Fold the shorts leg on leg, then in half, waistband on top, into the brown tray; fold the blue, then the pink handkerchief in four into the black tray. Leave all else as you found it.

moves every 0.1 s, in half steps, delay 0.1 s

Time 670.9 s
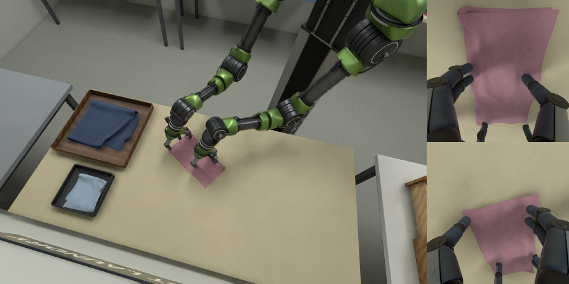C562 R467746380506600505580492560095t500443645i512556646m488555647e534692453 L498747356501600500422501437084t500551646i512450647m488450647e593699393

R497496495484502523500 L488490489488500515500
R497502495484502520500 L489496491490500514500
R498506497488500515500 L493504493492500510500
R499510498492500510500 L497508495496500508500
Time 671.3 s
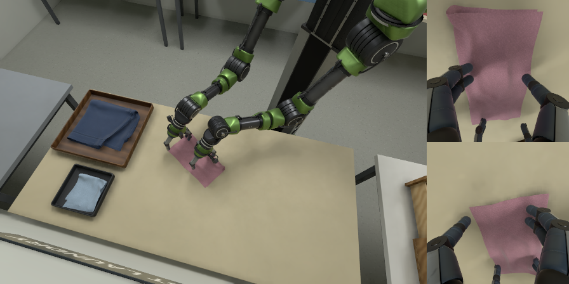C562 R466745379494600496580507560095t500443645i512556646m488555647e539697457 L496746354493600494422491437085t500552645i512450647m488450647e595701394

R502512499 L499512498
R503514501 L500514500
R501512502 L500512500
hold
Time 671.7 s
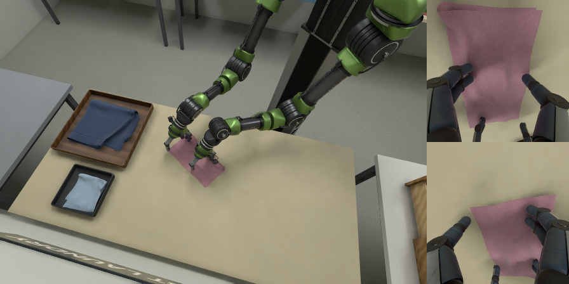C562 R466748379491599493580511559095t500443645i512556646m488555647e540698459 L495748353491599493423489438085t500552645i512450647m488450647e596701394

R501502502
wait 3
R501500502 L503500501
hold
R501502502 L503502501
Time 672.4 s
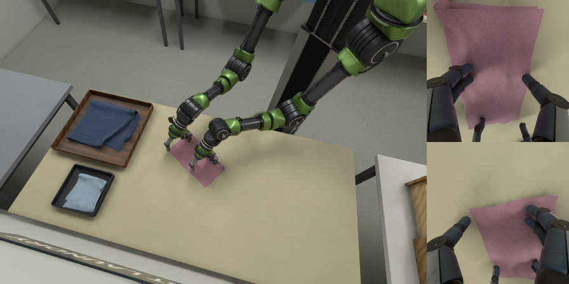C562 R466748379491599493580511559095t500443645i512556646m488555647e540698459 L495748353491599493423488438085t500552645i512450647m488450647e596701394

hold
R504502502 L504502502
R507500503
R509500506 L505502504
R510500508 L506502506
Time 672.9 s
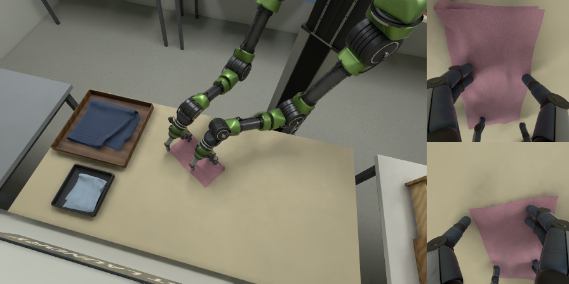C562 R466749379491599493580511559095t500443645i512555646m488555647e541698459 L495749353491599493423489438084t500552645i512450647m488450647e596701394

R511502509 L507502507i500498500
R513500508 L509500506
R514502510i500501501 L509500506
R514502510 L509502506
